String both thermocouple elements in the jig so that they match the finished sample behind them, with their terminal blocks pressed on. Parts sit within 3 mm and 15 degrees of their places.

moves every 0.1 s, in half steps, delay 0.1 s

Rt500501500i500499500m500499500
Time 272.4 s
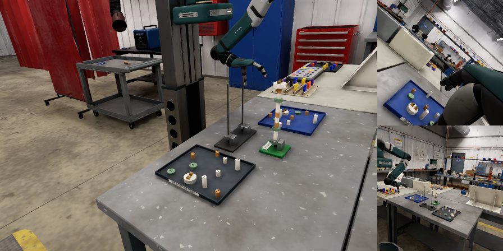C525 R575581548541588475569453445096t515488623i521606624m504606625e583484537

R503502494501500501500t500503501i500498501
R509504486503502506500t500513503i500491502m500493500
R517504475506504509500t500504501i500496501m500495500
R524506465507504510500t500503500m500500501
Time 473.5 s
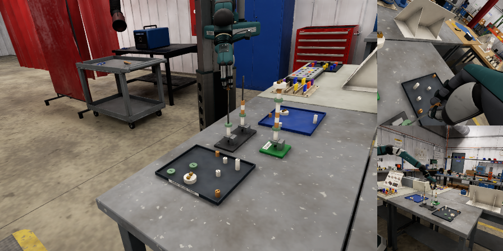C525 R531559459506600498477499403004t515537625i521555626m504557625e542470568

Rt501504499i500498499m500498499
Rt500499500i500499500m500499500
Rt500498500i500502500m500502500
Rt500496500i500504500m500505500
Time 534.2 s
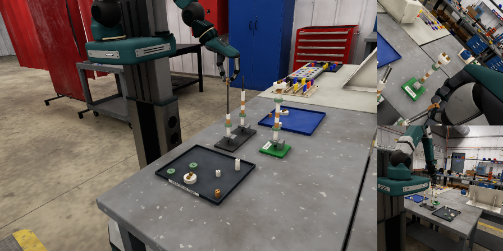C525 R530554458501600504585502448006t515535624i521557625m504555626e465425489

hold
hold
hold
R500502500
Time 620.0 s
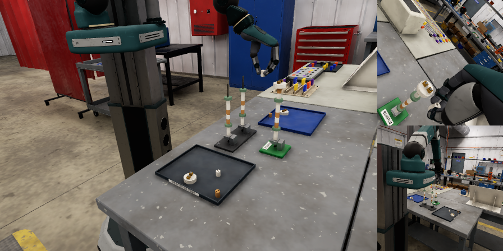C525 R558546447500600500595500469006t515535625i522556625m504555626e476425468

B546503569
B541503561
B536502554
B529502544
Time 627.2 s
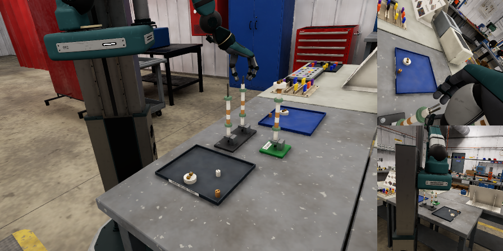C525 R547559480503600499599497513031t515524624i522569626m504570626e481427469

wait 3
R499482499
R499464499
R496448490500502500500
R492442474500506500500
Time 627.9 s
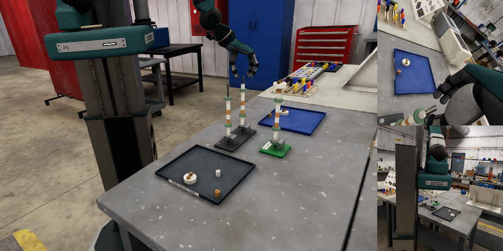C525 R547554480503600499599497513031t515524624i522569626m504570626e477422468

R486458449500512500500
R481480426501516501500
R478494415500518503500
R478498412499518501500
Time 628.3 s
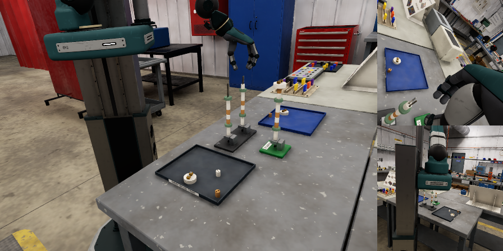C525 R544547468503600500600497503031t515524624i522569626m504570626e472417462

R477498411500520500500
R475500409500520500500m500499499
R474500408499520501500
R470500409499520501500m500499500
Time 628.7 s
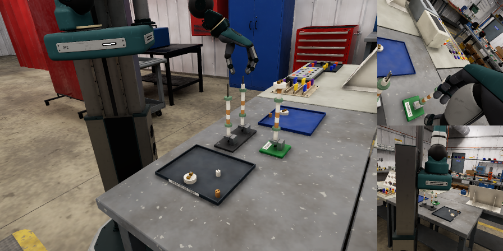C525 R538547450502600499599498488031t515524624i522569626m504570625e469415453

R463500413500520500500
R455500415500522500500
R453500418500520500500
R451502422499520501500t500501500
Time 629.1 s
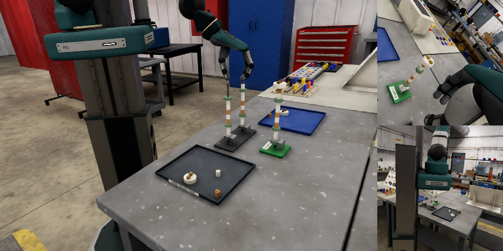C525 R530547432502600499596498473030t515524624i522569626m504569625e466414445

R450502423500520503500
R450504423500522500500
R451518427500520500500
R458536437499518501500
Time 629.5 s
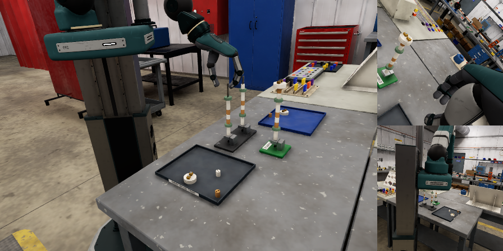C525 R520548416502600499591498458029t515525624i522569626m504569625e463414438

R476560459
R490578482499504501500i499499499
R497588494
R497590500500502500500
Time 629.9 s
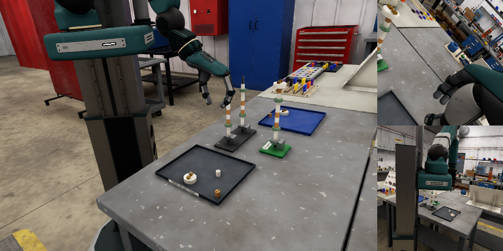C525 R516562410500600499588499452029t515525624i521569625m504569625e472425430

R497590500
R497588500500500500500
R499588499
R500586500500500500500i500501500
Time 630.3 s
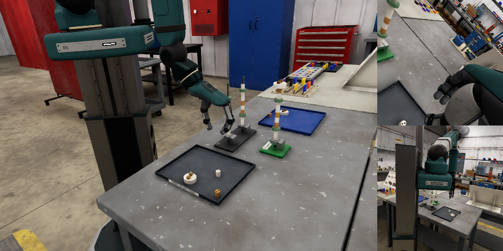C525 R515581410500600500588500452029t515525624i521568625m504569625e482443424

R500576500t500504500i500499500m500498500
R499564499t500499500i500501500m501500500
R499546499t500503500i500498500m500498500
R500530500t500499500i500500501m500501500
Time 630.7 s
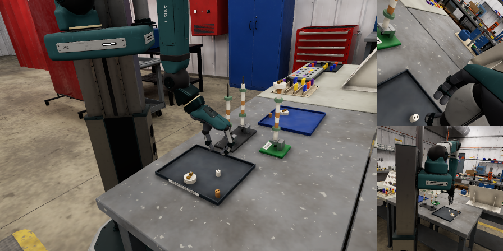C525 R515597409500600500588500452027t515526624i521568625m504568625e486457421

R500516500
Rm500501500
R499500501
hold
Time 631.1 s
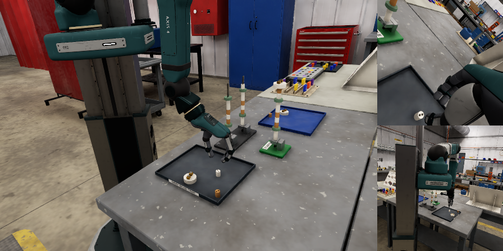C525 R515600410500600500588500452028t515526624i521568626m504569625e487459421

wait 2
R500504500m500499500
R500512500i500499499
R501518499t500501500m500499500
R500522497t499500500i500498500
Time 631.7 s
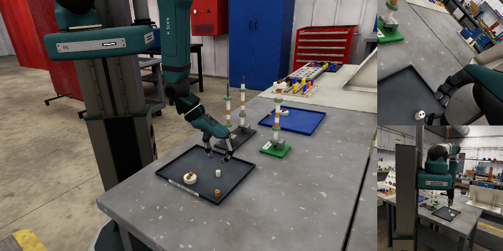C525 R515602410500600500588500452027t515526624i521567625m504568625e487461421

R499528499t500504500i500496500m500499500
R500530500t500502500i500499500m500498500
R501530499t500503500i500499500
R501528499t500499500m500499500
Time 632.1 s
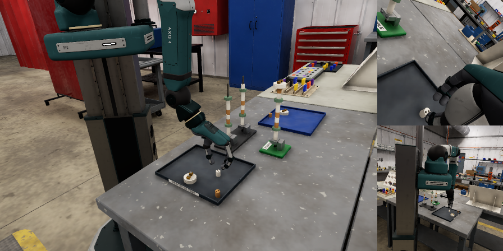C525 R516608409500600500588500452022t515528624i521565625m504567625e488468420

R499526499t500500501m500499500
R497522500
R499516501
R500510500i500501500
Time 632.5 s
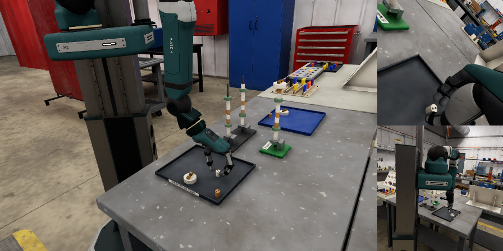C525 R515613409500600500588500452022t515528625i521565625m504565625e489473420

Rt500500499
hold
hold
hold
Rt500504500i500495500m500495500
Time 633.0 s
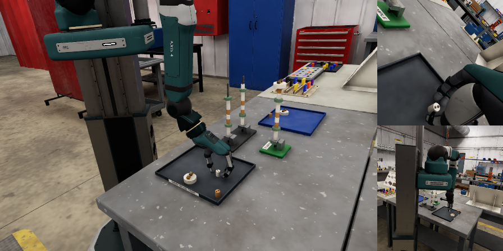C525 R515614409500600500588500452022t515528624i521566625m504565625e489473420

hold
Rt500504500i500495500m500495500
Rt500504500i500495500m500495500
Ri500495500m500495500
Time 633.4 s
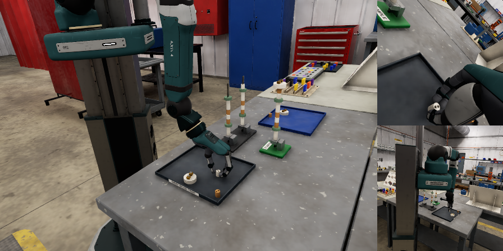C525 R515614409500600500588500452011t515533624i521560626m504559625e489473420

Rt500504500i500494500m500495500
Rt500499500i500499500m500495500
Rm500494500
Rt500505498i500496498m500500499
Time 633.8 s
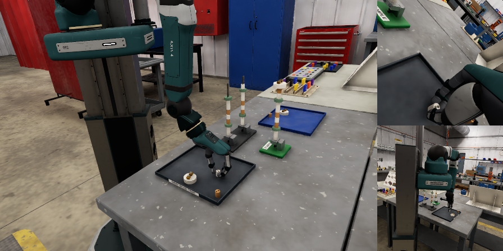C525 R516614409500600500588500452009t515532625i521557626m504553626e489473420

Rt500509498i500494498m500501499
Rt500507499i500495499
R500498500i500496499m500499499
R500488500
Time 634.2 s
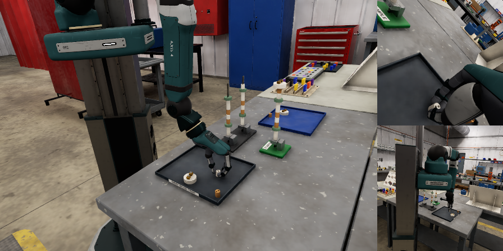C525 R516614409500600500588500452007t515534625i521557626m504555625e489473420

R500474500
R499458501t501506498
R497448500
R500440500
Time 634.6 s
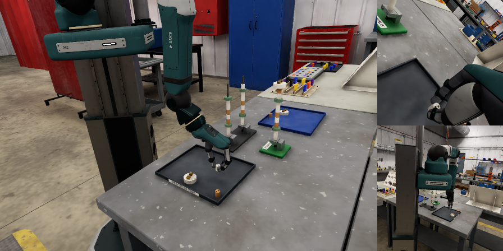C525 R515606409500600499588499452006t515534624i521556626m504555625e488465420

R500436500i499495498
R500434500
R497434500t501507498
R497434500
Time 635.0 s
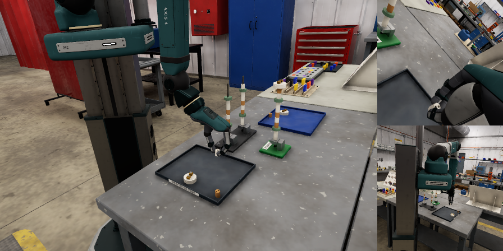C525 R515591409500600499588499452006t515534624i521556625m504555625e484451422

R499434501
R500434500i500494498
R501432499
R500432500
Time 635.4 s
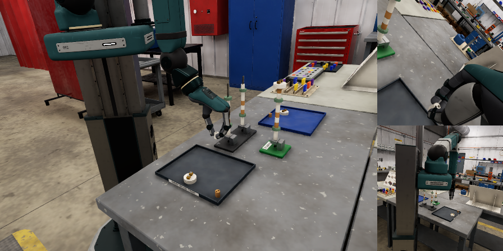C525 R515577409500600499588499452006t515534624i521556625m504555625e479437425

R500432500
R500434500
R500434500
R500434500
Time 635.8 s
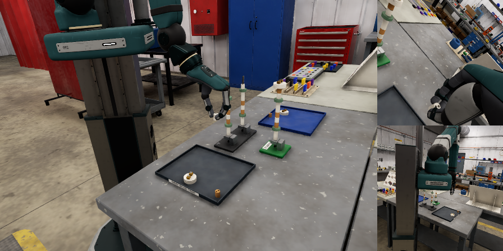C525 R515562409500600499588499452006t515534624i521556625m504555625e470424430

R500434500
R501440501
R501452501
R500466500
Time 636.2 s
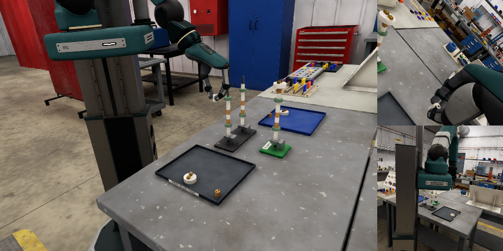C525 R515549409500600500588499452006t515534624i521556625m504555625e462414435

R499476499
hold
R500496500
hold
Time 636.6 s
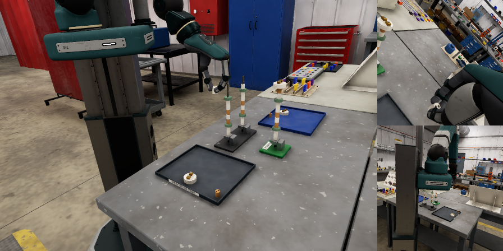C525 R515546409500600500588500452006t515534624i521556625m504555625e459412436

hold
B500500499
R500500500 B496500493
B489500482
B480500472
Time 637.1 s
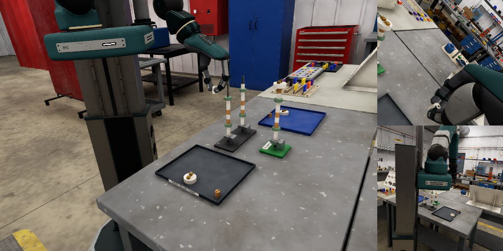C525 R514546408500600500586500450006t515534624i521556625m504555625e458412437

B473501465
B466501457
B460501449
R499500499 B455501442
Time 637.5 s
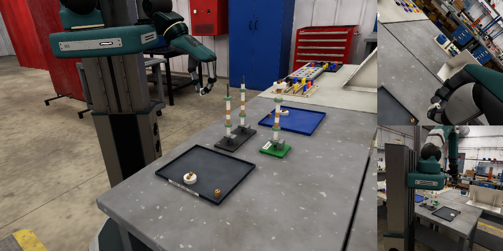C525 R504546407500600500578500438006t515534624i521556625m504555625e452412445

B453502435
B452502430
B451502429
B452502430
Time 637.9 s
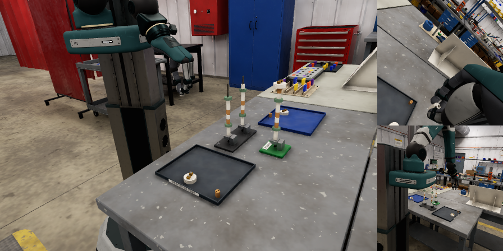C525 R490546410500600500563500423006t515534624i521556625m504555625e447412458

B455502433
B460501439
B465501447
B472500455
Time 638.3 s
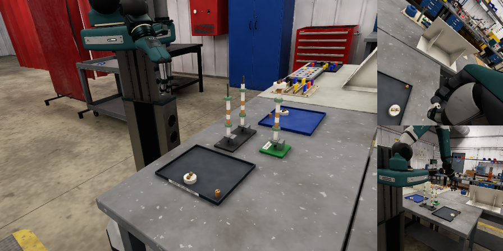C525 R477546416500600499547500412006t515534624i521556625m504555625e445412470

R500500500 B479500467
B487500478
B494499489
R501500499 B495499496
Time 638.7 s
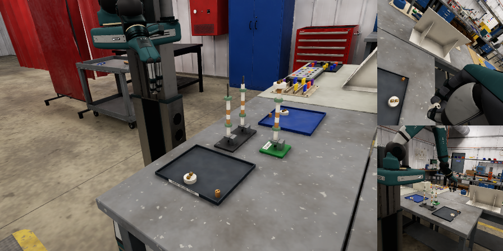C525 R473546419500600499539500408006t515534624i521556625m504555625e445412475

B489499498
B480499498
R501498504 B471499499
B462499500
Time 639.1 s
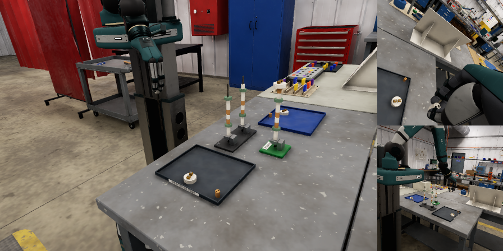C525 R476546424500600500539500408006t515534624i521556625m504555625e450412481

B455499500
B449500499
B443500499
B439500500
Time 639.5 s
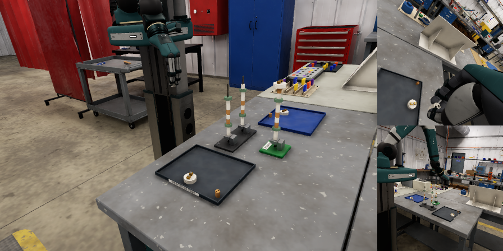C525 R489546440500600500539500408006t515534624i521556625m504555625e463412498

B435500500
B432500500
B430500501
B429500501
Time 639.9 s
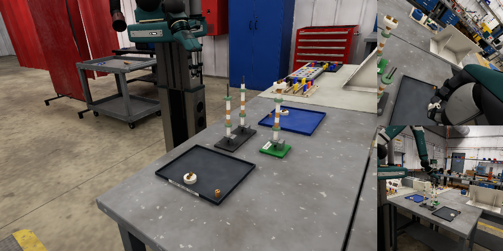C525 R507546462500600500539500408006t515534624i521556625m504555625e481412521

B430500500
B432500500
B435500500
B438500500
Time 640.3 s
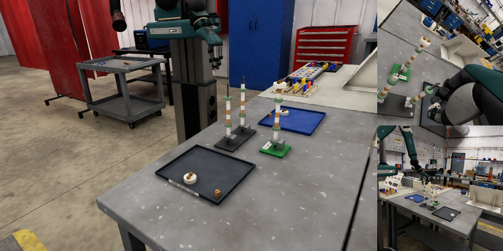C525 R525546486500600500539500408006t515534624i521556625m504555625e500412545

B444500500
B450500501
B456500501
B463500500
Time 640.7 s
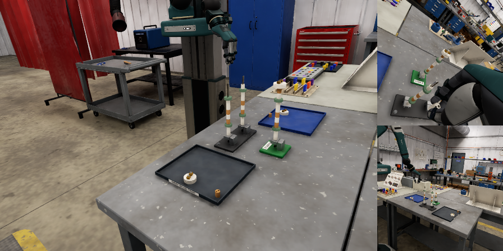C525 R540546505500600499539500408006t515534624i521556625m504555625e514412563

R500500500 B471500500
Rt502507498 B480500500
B489500500
hold
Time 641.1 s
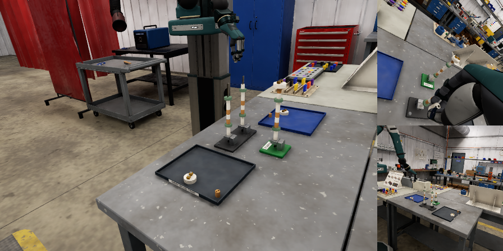C525 R547546514500600499539500408006t516534624i521556625m504555625e519412570

hold
hold
hold
R496500484500502500500
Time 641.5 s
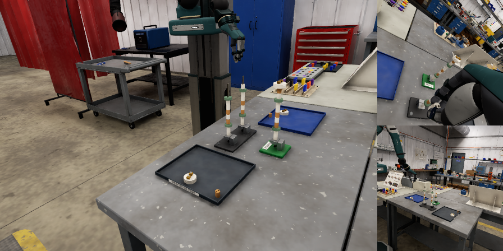C525 R547546514500600500539500408006t516535624i521556625m504555625e519412570

R489500466500506500500
R483502446500510500500
R479502433500512500500
R477502425500512500500
